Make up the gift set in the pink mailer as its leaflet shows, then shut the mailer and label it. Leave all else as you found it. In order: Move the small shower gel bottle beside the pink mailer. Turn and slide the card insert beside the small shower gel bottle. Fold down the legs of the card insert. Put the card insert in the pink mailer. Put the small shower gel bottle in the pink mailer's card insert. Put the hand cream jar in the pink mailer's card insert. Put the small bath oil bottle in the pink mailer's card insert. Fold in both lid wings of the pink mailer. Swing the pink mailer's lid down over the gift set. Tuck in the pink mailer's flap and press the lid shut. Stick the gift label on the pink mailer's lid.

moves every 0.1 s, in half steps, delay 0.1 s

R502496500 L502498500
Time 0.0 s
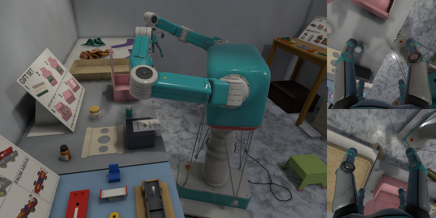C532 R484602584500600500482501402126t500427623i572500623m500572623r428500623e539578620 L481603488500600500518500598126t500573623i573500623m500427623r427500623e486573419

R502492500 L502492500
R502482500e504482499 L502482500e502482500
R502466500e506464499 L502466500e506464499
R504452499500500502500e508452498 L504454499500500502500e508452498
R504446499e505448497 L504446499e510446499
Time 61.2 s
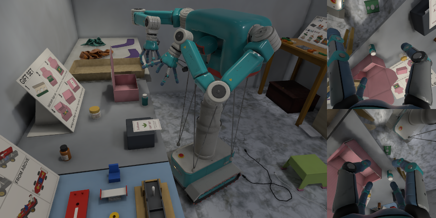C532 R492601552492599485531488405065t500460623i539500624m500539623r460500623e474552629 L503599500453588501514509401110t500562623i596500608m500439623r404500608e561598454

L503496503 B443498402
R500496502 B442497398
L500496500 B442497396
L500496500 B445495400
B449493407
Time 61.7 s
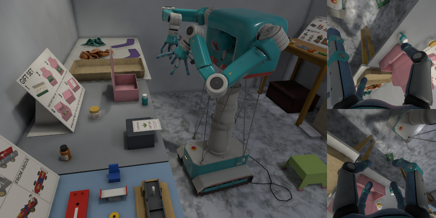C532 R520601583489599487507488401065t500460623i539500624m500539623r460500623e526552665 L519599530454588512490509401110t500562623i596500608m500439623r404500608e565598473

B455492412
B462490421
B471489433
R497498497 B480488444
L498498499 B490487456
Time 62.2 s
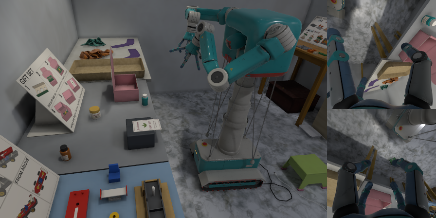C532 R546601603486599490489488401065t500460623i539500624m500539623r460500623e562552680 L535599551457588521472509404110t500562623i596500608m500439623r404500608e569598485

hold
L500498498
R499498496 L501498496500498500500
hold
R504496499
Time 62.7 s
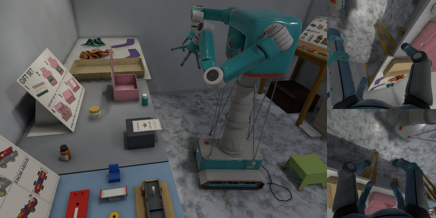C532 R549601606486599491484488402065t500460623i539500624m500539623r460500623e568552683 L536599555458588522468509406110t500562623i596500608m500439623r404500608e566598488

L500498500
hold
hold
hold
R507510521498502500500 L502516483500500498500e500496467 B500500500
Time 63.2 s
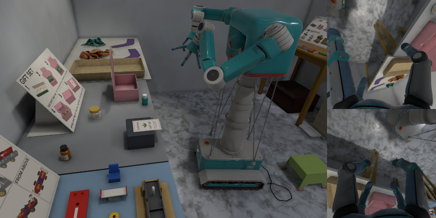C532 R549601607486599491484488402065t500460623i539500624m500539623r460500623e569552683 L536599555458588522468509406110t500562623i596500608m500439623r404500608e566598488

R513524544498506499500 L501540463497502495500e499490432
R525534566495510497500 L504556445494504493500e503484406
R526544576495510497500 L499570432494504491500e509476392
R525548582495510497500 L498576426493502489500e522482399
R528546586495512497500 L502576427495502489500e536500416
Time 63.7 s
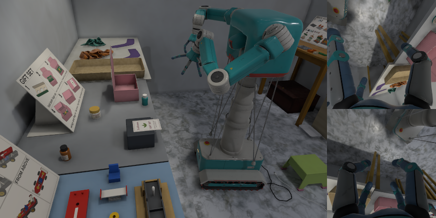C532 R554612624487598488475485404065t500460623i539500624m500539623r460500623e587552698 L536616541465592519466506406110t500562623i596500608m500439623r404500608e568594465

R529548590495512497500 L504578427495504489500e548514428
R528548586495512497500 L502576427493504489500
R526548586495512495500 L500576426493504489500
R529548588495512495500 L500576428493504489500
R529548590495512497500 L502578427494502491500e550518460
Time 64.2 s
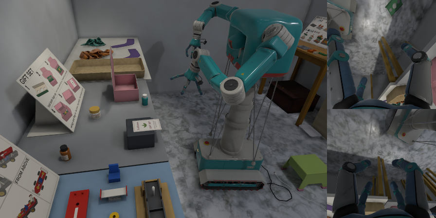C532 R560624645489598484465482408065t500460623i539500624m500539623r460500623e609544707 L536635523474595515463505407110t500562623i596500608m500439623r404500608e581597448

R531546589495512497500 L502578427494504491500e547516467
R528544584495512497500 L500576428493504489500e538508472
R527542580495512497500 L498576428493504489500
R522534562496510499500 L501576430494504491500
R516522545498506499500 L501576430492504492500
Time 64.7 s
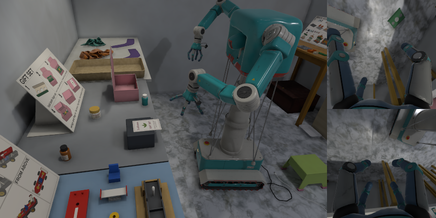C532 R567638668490598480454478414065t500460623i539500624m500539623r460500623e619538707 L536659501484598510460503408110t500562623i596500608m500439623r404500608e591599441

R510510524 L500576428491502490500
L500576428493502489500
L500576428494504491500
L500578428494504491500
L501574430494504491500
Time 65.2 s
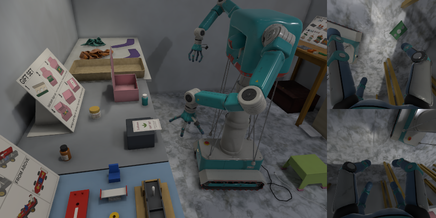C532 R568640671490598480453478414065t500460623i539500624m500539623r460500623e620538707 L536679484493600504458501409110t500562623i596500608m500439623r404500608e594601440

L502568435494502491500
L501556448496502493500
L499538463497502495500
L499518480
hold
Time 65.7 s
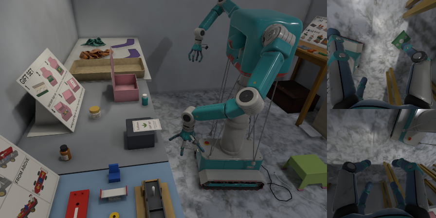C532 R568640671490598480454478414065t500460623i539500624m500539623r460500623e620538707 L537695470500600501456501410110t500562623i596500608m500439623r404500608e593603443

hold
hold
R500498500 L502498500
R500504500 L502502500
R500510500e500514500 L502510501e500516502
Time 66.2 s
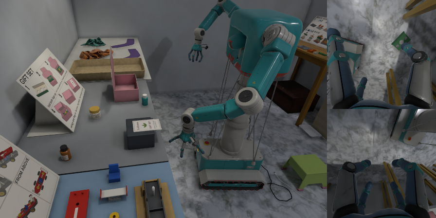C532 R568640671490598480454478414065t500460623i539500624m500539623r460500623e620538708 L537695469500600500456500410110t500562623i596500608m500439623r404500608e593604444

R502518500e500520500 L500518502e502524500
R502522500e500526500 L500524502e500530498
R500526500e500530500 L500526500e500534498
R502536501e498536500 L502534500e500540498
R502542500e496540499 L502542500e498544500
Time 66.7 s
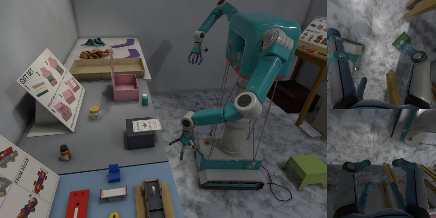C532 R568647671490598480454478414065t500460623i539500624m500539623r460500623e619546708 L537702470500600500456500410110t500562623i596500608m500439623r404500608e594612443

R500546500e494546501 L500546500e497546503
R500546500e494546501 L500546500e497546503
R502540501e496540499 L500540500500500500500e498542499
R502538500e496538499 L500538500e498542499
R502536500e496538499 L502536500e500542498
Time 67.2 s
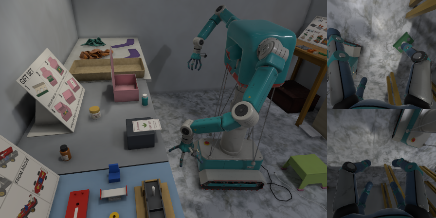C532 R568660671490598480454478414065t500460623i539500624m500539623r460500623e618557708 L537715470500600500456500410110t500562623i596500608m500439623r404500608e593624444

R502534500e496536499 L502534500e499540496
R500534500e496534499 L502536500e499540496
R500536500e494536500 L502536500e497540497
R500534500500500498500e494534500 L500534500e497538497
R502534500e494532500 L500532500e497538497
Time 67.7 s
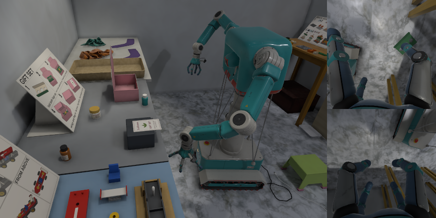C532 R568670671491598480453478414065t500460623i539500624m500539623r460500623e617567707 L537725470500600500456500410110t500562623i596500608m500439623r404500608e593634443

R500534500e494532500 L502534500e499540496
R500536502e496532499 L502536500e497540497
R502536501e496532499 L500536500e497540497
R502536500e493532498 L500536502500500500500e497540497
R500536500e493532498 L500536500e497540495
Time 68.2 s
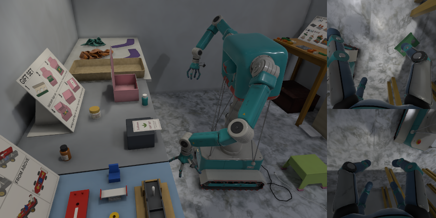C532 R569681671491598480453478414065t500460623i539500624m500539623r460500623e615576707 L537736470500600500456500410110t500562623i596500608m500439623r404500608e593645442

R500536500e493532498 L502536500e497542495
R502536500e491532498 L502536500e499542494
R500536500e491532498 L502536500e497542495
R500540500e489536499 L500540500e495542497
R502536500e491532496 L500536500e497540497
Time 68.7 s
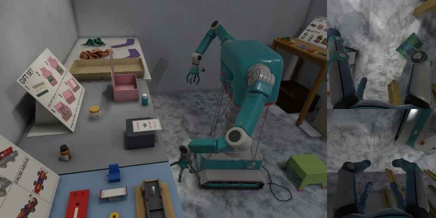C532 R568692671491598480453478414065t500460623i539500624m500539623r460500623e613585706 L538747469501600500456500410110t500562623i596500608m500439623r404500608e592656440

R502534500e491530496 L500536500e497540495
R502536501e489530497 L502536500500500498500e497540495
R500540500e487534497 L502540500e497544497
R500538500e487532497 L500538500500500500500e499542494
R502536500e486530495 L500536500e498540492
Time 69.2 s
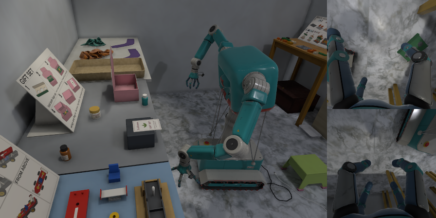C532 R568703671491598480453478414065t500460623i539500624m500539623r460500623e610593706 L538758470502600500456501410110t500562623i596500608m500439623r404500608e591667439

R500538500e486532495 L500538500e496540493
R500540500e484534496 L502540500e497542495
R502538500e484530496 L502538501e496542493
R502536500e484528494 L500536500e496540493
R500536500e482530494 L500536500e496540493
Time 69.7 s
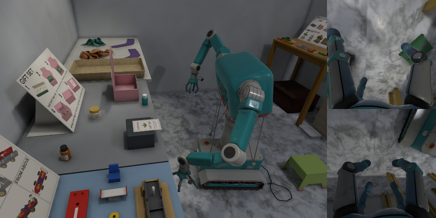C532 R569714671491598480453478414065t500460623i539500624m500539623r460500623e606601704 L538769470501600500456501410110t500562623i596500608m500439623r404500608e590678437

R500540502e483532496 L500538500e497542495
R500538500e482530494 L500538500e497542495
R500538500e480530493 L500538500e496542493
R500538500e480530493 L500538500e496542493
R500538500e480530493 L500538500e494540493
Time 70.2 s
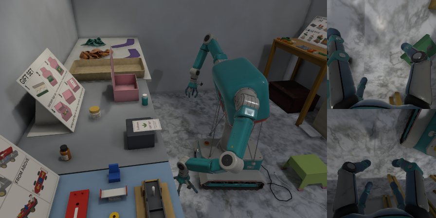C532 R568726671491598480453478414065t500460623i539500624m500539623r460500623e600610703 L538782469501600500456501410110t500562623i596500608m500439623r404500608e589690436

R502536500e478530493 L500536500e494540493
R500536500e477528491 L498534500e496538493
R500534500502500501500e477528491 L498534500e496538493
R500530500e477522489 L498530500e496536491
R500524500e476516486 L498524499500500502500e495532487
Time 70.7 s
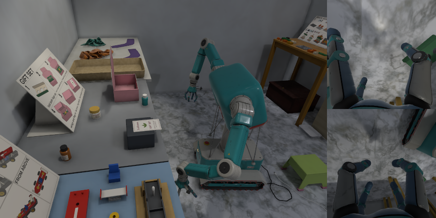C532 R568736671491598481453479414065t500460623i539500624m500539623r460500623e594617700 L537792470501600500456501410110t500562623i596500608m500439623r404500608e588700434

R500518502e481512488 L498516500e495524489
R500512500e488510493 L498510500e497516495
R500506500499500502500e493506498 L498504500
L500500500
L500498500
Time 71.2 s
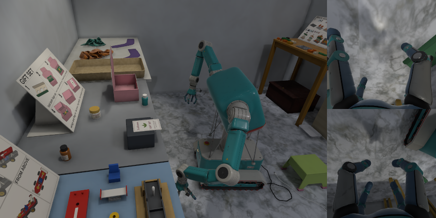C532 R568740671490598480453478414065t500460623i539500624m500539623r460500623e591619698 L537795470500600500456500410110t500562623i596500608m500439623r404500608e587704432

hold
R500498500
hold
B502500500
B510500501
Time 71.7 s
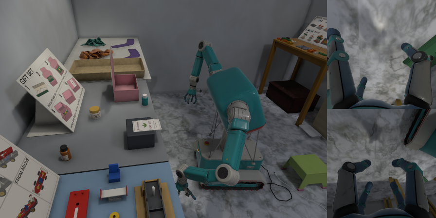C532 R568740671490597480453478414065t500460623i539500624m500539623r460500623e591619698 L536795470500600500456500410110t500562623i596500608m500439623r404500608e586704432

B523500503
B535500505
B546500508
B554501511
B560501512
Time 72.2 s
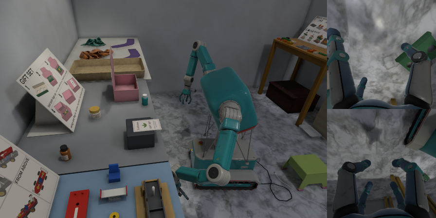C532 R549740670490598480454478414065t500460623i539500624m500539623r460500623e568619697 L520795469500600500457500410110t500562623i596500608m500439623r404500608e568704431

B563502509
B561502507
B556502504
B549503501
B539503499
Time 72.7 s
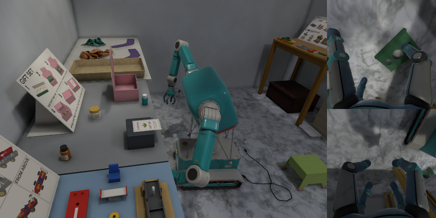C532 R511740666491598480458478412065t500460623i539500624m500539623r460500623e532619694 L491795463500600500461501408110t500562623i596500608m500439623r404500608e543704428

B526503495
B512503493
hold
hold
hold
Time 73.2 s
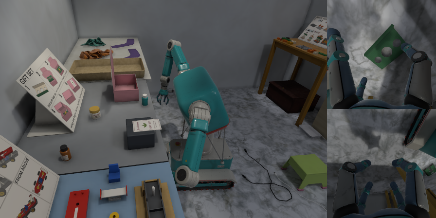C532 R505740666491598480458478412065t500460623i539500624m500539623r460500623e526619694 L483795463500600500461500408110t500562623i596500608m500439623r404500608e535704428

hold
hold
Lt500499500i497500503r509500507 B500500500
Li489500509r511500508
Lr511500508
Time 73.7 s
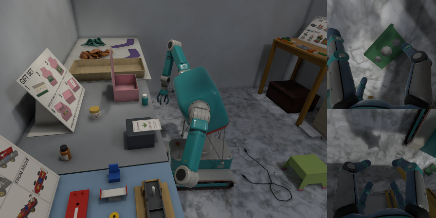C532 R504740666491598480458478412065t500460623i539500624m500539623r460500623e526619694 L483795463500600500461500408109t500561623i595500610m500439623r408500611e535704428

Li489500508r512500507
Li488500507r512500506
Li488500507r512500506
Li488500506r513500505
Li487500505r513500504
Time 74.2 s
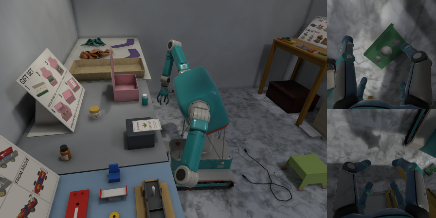C532 R505740666491598480457478412065t500460623i539500624m500539623r460500623e526619694 L483795463500600500461500408109t500561623i576500623m500439623r427500622e535704428

Li487500505r513500504
Li487500504r513500503
Li487500503r513500502
Li487500503r513500502
L498500500i487500502r513500501
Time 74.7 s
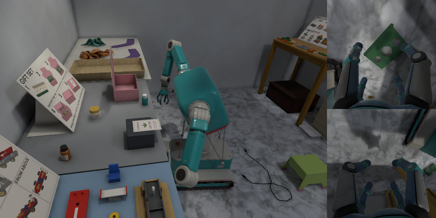C532 R505740666491598480457478412065t500460623i539500624m500539623r460500623e526619694 L483795463500600500461500408109t500561623i558500629m500439623r445500627e535704428

L489522505501500504500i486500501r512500501
L477546508502498508500i486500501r512500500
L472566511502498508500i486500500r511500500
L472576511502498508500i487500499r510500500
L479576507501500506500i487500499r509500500
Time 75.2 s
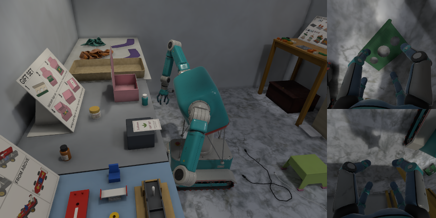C532 R505740666491598480457478412065t500460623i539500624m500539623r460500623e526619694 L477809466495600502462500408109t500561623i535500630m500439623r464500628e531712437

L490570502501500504500i487500498r509500500
L496560501t500501500i487500497r509500499
L500550500i487500497r509500499
L500526500t500501500i487500496r510500498
Li488500496r509500498
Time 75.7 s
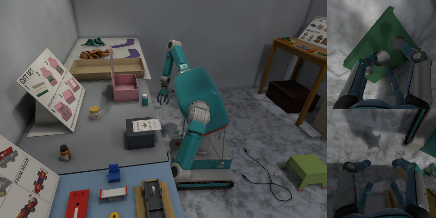C532 R505740666491598480457478412065t500460623i539500624m500539623r460500623e526619694 L476824466494600503462500408110t500562623i516500627m500439623r477500627e527719448

Lr509500498
Lr508500498
Lr508500498
Lr507500498
L500498500
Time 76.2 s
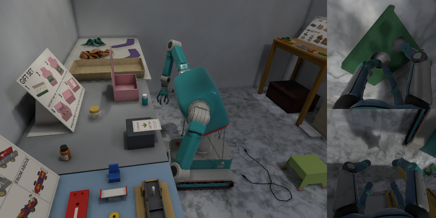C532 R505740666491598480457478412065t500460623i539500624m500539623r460500623e526619694 L476824466494600502462500408110t500562623i509500624m500439623r489500624e528719448

L500498500
L500498500r501500500
hold
hold
Lt500501500
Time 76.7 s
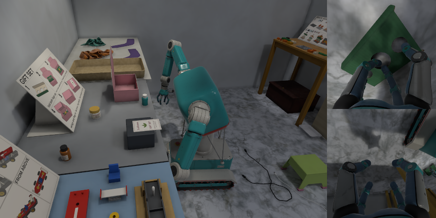C532 R505740666491598480457478412065t500460623i539500624m500539623r460500623e526619694 L476824466494600502462500408110t500562623i509500624m500439623r492500623e527719449

L500500500
L502506500
L502508500
L500508500
L500508500
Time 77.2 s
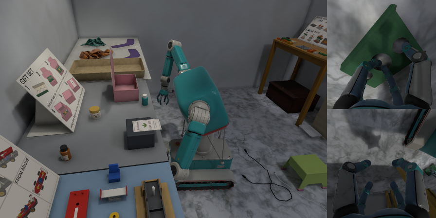C532 R505740666491598480457478412065t500460623i539500624m500539623r460500623e526619694 L476826466494600502462500408111t500563623i509500624m500439623r492500623e527720451

L500508500
L500508500
L500506500
L500506500
L500508500
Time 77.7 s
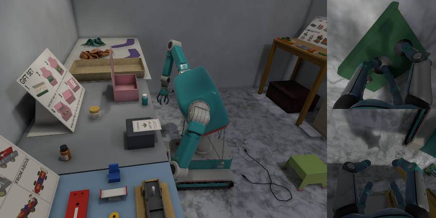C532 R505740666491598480457478412065t500460623i539500624m500539623r460500623e526619694 L476829466494600502462500408111t500563623i509500624m500439623r492500623e526721454

L500508500
L500506500
L502506500
L500496500i503500500
L502494500i506500501
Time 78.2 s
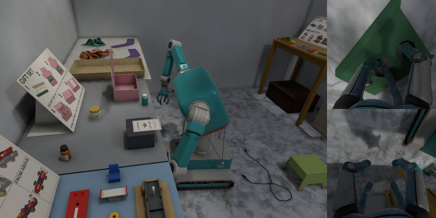C532 R505740666491598480457478412065t500460623i539500624m500539623r460500623e526619694 L476831466494600502462500408111t500563623i505500622m500439623r492500623e524721456

Li505500502
Li502500501
Li500500501
Li498500501
Lt500494500i499500500m500504500r503500499
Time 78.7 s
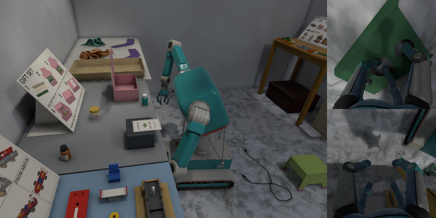C532 R505740666491598480457478412065t500460623i539500624m500539623r460500623e526619694 L476831466494600502462500408111t500563623i510500624m500439623r492500623e525721455

Lt500483502i495500498m500510502
Lt500483501i496500498m500510501
Lt500483500m500510501
Lt500487499m500510501
Lt500492499m500510500
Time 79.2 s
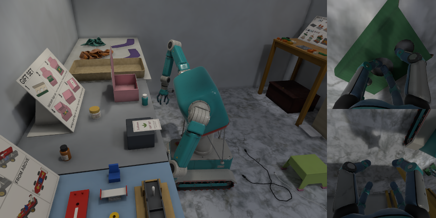C532 R505740666491598480457478412065t500460623i539500624m500539623r460500623e526619694 L476831466494600502462500408078t500541624i506500623m500450625r494500623e525721455

Lt500490498m500510500
Lt500488497
Lt500486496
Lt500485496
Lt500485496i498500499r501500499
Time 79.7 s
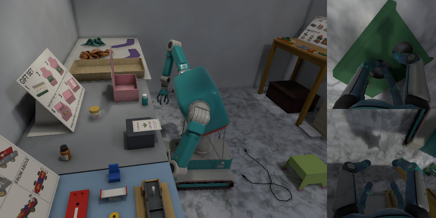C532 R505740666491598480457478412065t500460623i539500624m500539623r460500623e526619694 L476831466494600502462500408073t500537623i506500623m500450625r494500622e525721455

Lt500486497i498500498r502500499
hold
hold
L500490500
L500478500
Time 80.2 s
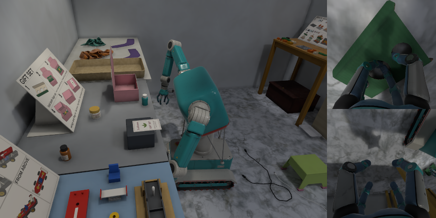C532 R505740666491598480457478412065t500460623i539500624m500539623r460500623e526619694 L476831466494600502462500408073t500535623i505500622m500448624r495500622e525721455

L501468498
L502460500
L502450500500498500500
L506442500500494500500
L518436499500484500500
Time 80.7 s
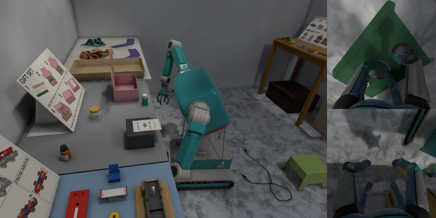C532 R505740666491598480457478412065t500460623i539500624m500539623r460500623e526619694 L477821466494600502463500407073t500535623i505500621m500448624r495500622e530717444

L533436502500472500500
L544440501500464500500
L550446502502460501500
L552448501502458501500
L550448502500458500500
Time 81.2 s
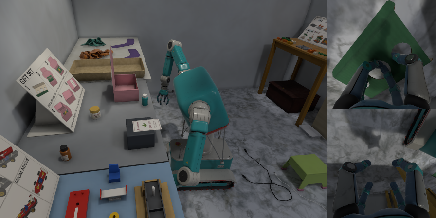C532 R505740666491598480458478412065t500460623i539500624m500539623r460500623e526619694 L488804466493600501495500400073t500535623i505500621m500448624r495500622e544711433

L544454501500462500500
L535464501500470500500
L520478499500484500500
L508490500500494500500
hold
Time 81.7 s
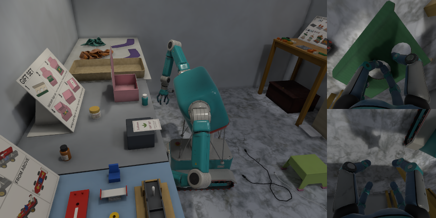C532 R505740666491598480457478412065t500460623i539500624m500539623r460500623e526619694 L496797466493600499517500402073t500534623i505500622m500448624r495500622e552709430

hold
hold
hold
hold
L499496502
